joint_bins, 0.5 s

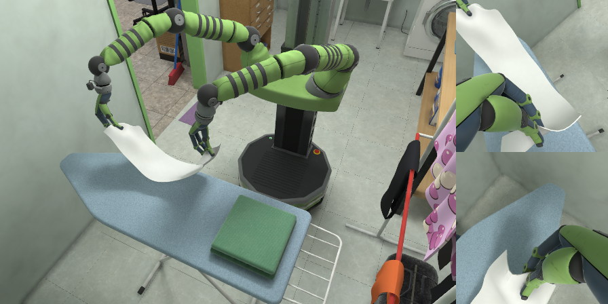R joints 28 47 8 49 -9 63 59, 779 -501 1073, 17 71 -68, 31 -70 -65, 0, tips 15 31 146, 24 45 145, 6 46 144. L joints -21 66 21 47 -34 66 -51, 740 -96 1061, 17 42 -89, -8 91 41, 0, tips 15 -32 146, 24 -46 144, 7 -45 145. Torso joints 527. Camera 1446 379 1969, -59 -33 -73, -44 89 -5

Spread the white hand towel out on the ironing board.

137 160 126 103 126 105 111 0 128 128 128 128 128 128 128 128 128 142 145 132 135 119 104 126 0 128 128 128 128 128 128 128 128 128 128
